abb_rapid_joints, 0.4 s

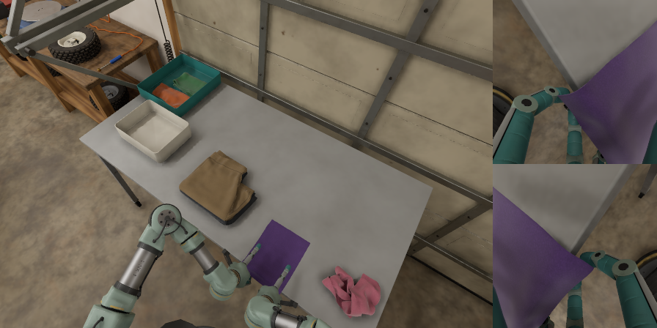R joints 102 18 -124 123 -153 82 94, 488 -70 797, 50 0 -87, -87 0 -50, 79, tips 0 -111 129, 13 8 146, -14 8 147. L joints 99 19 -120 123 -154 86 90, 489 67 799, 50 -1 -86, 86 0 50, 79, tips 0 111 129, 14 -8 147, -14 -8 147. Torso joints 272. Base. Camera 272 -99 1959, 45 33 -83, 59 -81 0
T_ROB_R: MoveAbsJ [101.7,18.0,-124.2,122.9,-152.6,82.3,94.1], vmax, fine, tool0;
T_ROB_R: g_MoveTo 79.1;
T_ROB_R: Set_thumb [0.0,-110.9,128.8];
T_ROB_R: Set_index [13.2,8.0,146.3];
T_ROB_R: Set_middle [-14.1,8.2,146.7];
T_ROB_L: MoveAbsJ [99.1,19.5,-120.4,122.8,-154.2,85.8,90.1], vmax, fine, tool0;
T_ROB_L: g_MoveTo 79.0;
T_ROB_L: Set_thumb [0.0,110.8,128.9];
T_ROB_L: Set_index [13.6,-7.7,146.6];
T_ROB_L: Set_middle [-13.9,-8.2,146.8];
Set_torso [272.0];
Set_base [0.0,0.0,0.0];

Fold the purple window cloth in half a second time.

T_ROB_R: MoveAbsJ [104.8,18.9,-122.3,123.8,-148.8,82.6,91.9], vmax, fine, tool0;
T_ROB_R: g_MoveTo 78.8;
T_ROB_R: Set_thumb [0.0,-110.2,129.5];
T_ROB_R: Set_index [12.9,8.0,146.3];
T_ROB_R: Set_middle [-13.8,8.1,146.6];
T_ROB_L: MoveAbsJ [101.7,20.3,-118.6,123.3,-150.8,86.0,88.0], vmax, fine, tool0;
T_ROB_L: g_MoveTo 78.8;
T_ROB_L: Set_thumb [0.0,111.4,129.4];
T_ROB_L: Set_index [13.7,-8.2,146.4];
T_ROB_L: Set_middle [-13.6,-8.1,146.7];
Set_base [-0.1,0.0,0.0];
